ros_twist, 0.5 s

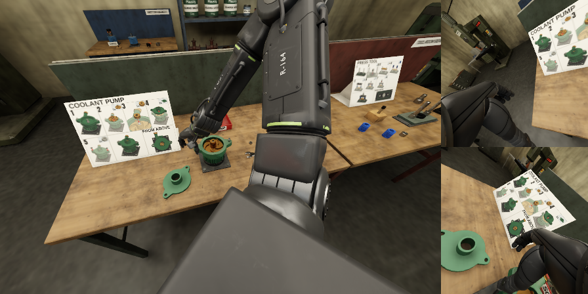R 421 -322 158, 0 -1 -100, 100 0 0, 59, tips 12 3 105, 20 75 105, 6 75 105, -8 33 55, -18 32 50. L 560 103 305, 0 0 -100, -100 0 0, 81, tips 13 10 103, 18 -89 104, 3 -90 105, -11 -90 102, -24 -88 86. Base. Head -56 48. Camera 99 -66 598, 38 -56 -74, -83 -56 0

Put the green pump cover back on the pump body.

right_twist: {linear: {x: 0.039, y: 0.132, z: -0.149}, angular: {x: 0.00, y: 0.01, z: 0.22}}
right_gripper: {position: 0.059}
right_thumb: {thumb_x: 0.000, thumb_y: 0.000, thumb_z: 0.000}
right_index: {index_x: 0.000, index_y: 0.000, index_z: 0.000}
right_middle: {middle_x: 0.000, middle_y: 0.000, middle_z: 0.000}
right_ring: {ring_x: 0.000, ring_y: 0.000, ring_z: 0.000}
right_little: {little_x: 0.000, little_y: 0.000, little_z: 0.000}
left_twist: {linear: {x: 0.000, y: 0.001, z: 0.000}, angular: {x: 0.00, y: 0.00, z: 0.00}}
left_gripper: {position: 0.081}
left_thumb: {thumb_x: 0.000, thumb_y: 0.000, thumb_z: 0.000}
left_index: {index_x: 0.000, index_y: 0.000, index_z: 0.000}
left_middle: {middle_x: 0.000, middle_y: 0.000, middle_z: 0.000}
left_ring: {ring_x: 0.000, ring_y: 0.000, ring_z: 0.000}
left_little: {little_x: 0.000, little_y: 0.000, little_z: 0.000}
cmd_vel: {linear: {x: 0.000, y: 0.000}, angular: {z: 0.000}}
head: {pan: 0.00, tilt: 0.00}
